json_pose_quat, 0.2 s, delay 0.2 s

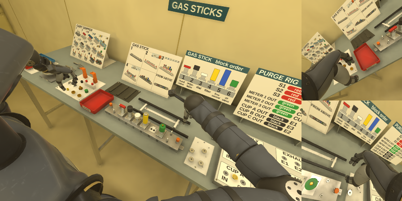R 588 -221 994, 3 9 -100, 99 -13 2, 41, tips 15 19 124, 24 74 125, 6 75 125, -10 40 66, -21 39 60. L 400 390 1034, 0 0 -100, -100 -1 0, 43, tips 15 -18 125, 23 -76 126, 6 -75 125, -10 -40 66, -21 -39 59. Base. Camera 67 -277 1520, 67 34 -66, 51 -85 8
{"right": {"position": [0.588, -0.221, 0.994], "rotation": [0.024, -0.750, -0.659, -0.039], "gripper": 0.041, "thumb": [0.015, 0.019, 0.124], "index": [0.024, 0.074, 0.125], "middle": [0.006, 0.075, 0.125], "ring": [-0.010, 0.040, 0.066], "little": [-0.021, 0.039, 0.060]}, "left": {"position": [0.400, 0.390, 1.034], "rotation": [0.001, 0.709, -0.705, 0.000], "gripper": 0.043, "thumb": [0.015, -0.018, 0.125], "index": [0.023, -0.076, 0.126], "middle": [0.006, -0.075, 0.125], "ring": [-0.010, -0.040, 0.066], "little": [-0.021, -0.039, 0.059]}, "base": [0.000, 0.000, 0.000]}

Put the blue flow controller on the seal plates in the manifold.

{"right": {"position": [0.643, -0.306, 0.990], "rotation": [0.011, -0.728, -0.685, -0.021], "ring": [-0.010, 0.040, 0.065], "little": [-0.021, 0.039, 0.059]}, "left": {"position": [0.400, 0.391, 1.034], "thumb": [0.014, -0.018, 0.125], "index": [0.023, -0.075, 0.126]}}
